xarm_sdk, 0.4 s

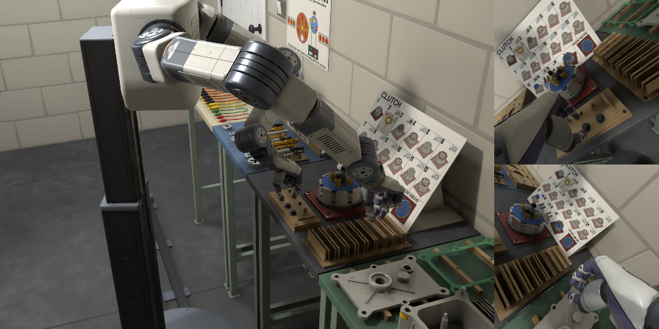R 566 -297 1022, 0 0 -100, 71 70 0, 10, tips 15 34 124, 23 59 125, 6 59 126, -10 40 66, -21 39 59. L 371 -39 922, 0 0 -100, -94 -33 0, 12, tips 15 -28 124, 15 -66 125, 7 -43 74, -10 -40 66, -21 -39 59. Base. Camera 291 -1412 1746, -2 89 -46, 100 1 -2
right.set_servo_cartesian([566.2, -296.9, 1021.7, -180.0, 0.0, 134.4])
right.set_gripper_position(89)
right.move_thumb(15.3, 34.2, 124.4)
right.move_index(23.2, 59.2, 125.0)
right.move_middle(6.0, 59.3, 125.6)
right.move_ring(-10.1, 40.0, 66.0)
right.move_little(-21.4, 39.2, 59.3)
left.set_servo_cartesian([370.7, -39.0, 922.2, 179.8, 0.1, -70.5])
left.set_gripper_position(104)
left.move_thumb(15.3, -28.0, 124.3)
left.move_index(15.3, -65.9, 125.3)
left.move_middle(6.6, -43.4, 74.1)
left.move_ring(-9.6, -39.8, 66.1)
left.move_little(-21.3, -38.9, 59.4)
base.move(0.0, 0.0, 0.0)

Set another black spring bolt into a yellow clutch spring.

right.set_servo_cartesian([566.4, -296.6, 1021.6, -180.0, 0.0, 134.4])
right.move_thumb(16.1, 34.7, 124.4)
right.move_ring(-10.1, 40.0, 65.5)
right.move_little(-20.7, 39.3, 58.8)
left.set_servo_cartesian([371.5, -39.3, 912.3, 179.7, 0.2, -70.7])
left.set_gripper_position(93)
left.move_thumb(15.2, -30.5, 124.3)
left.move_index(15.3, -63.9, 125.3)
left.move_middle(6.6, -43.5, 74.3)
left.move_ring(-9.5, -39.8, 65.5)
left.move_little(-20.6, -39.3, 59.6)
